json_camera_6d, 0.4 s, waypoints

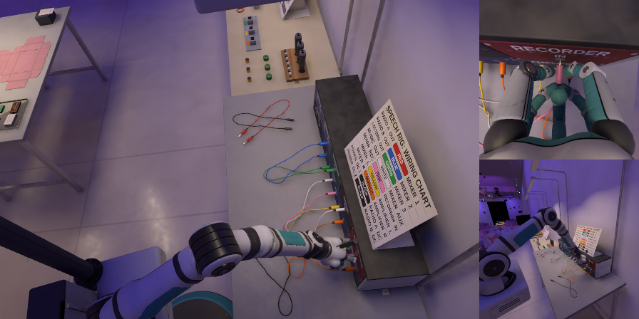R 381 351 1205, 66 33 67, -52 85 9, 23, tips 0 -24 147, 23 -8 147, -1 13 142, 12 -17 93, -12 3 143. Base. Camera 2225, -13 -53 -84
{"arm": {"position": [0.381, 0.351, 1.205], "rotation": [0.539, 0.414, -0.734, -0.522, 0.848, 0.094], "gripper": 0.023, "thumb": [0.000, -0.024, 0.147], "index": [0.023, -0.008, 0.147], "middle": [-0.001, 0.013, 0.142], "ring": [0.012, -0.017, 0.093], "little": [-0.012, 0.003, 0.143]}, "base": [0.000, 0.000, 0.000]}

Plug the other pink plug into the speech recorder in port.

{"arm": {"position": [0.386, 0.349, 1.204], "rotation": [0.535, 0.413, -0.737, -0.519, 0.849, 0.099], "gripper": 0.027, "thumb": [0.000, -0.025, 0.147], "index": [0.023, -0.008, 0.147], "middle": [0.006, 0.019, 0.141], "ring": [0.012, -0.017, 0.093], "little": [-0.019, -0.001, 0.142]}, "base": [0.000, 0.000, 0.000]}
